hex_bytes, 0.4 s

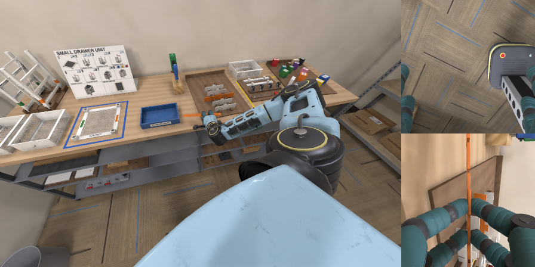R 31 542 533, -20 39 90, -9 -92 38, 0, tips 19 -5 130, 19 8 131, -19 7 131, -19 -6 130. L -534 261 -113, 0 100 0, 75 0 66, 112, tips 19 66 131, 19 -66 131, -19 -66 131, -19 66 131. Base. Head -41 53. Camera 1403, 0 80 60, 100 0 0

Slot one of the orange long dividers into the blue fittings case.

8029717D8BBA7FB7FCFFF800800800800800800800800800800800800800800800800800800000800800800800800800800800800800800800800800800800800
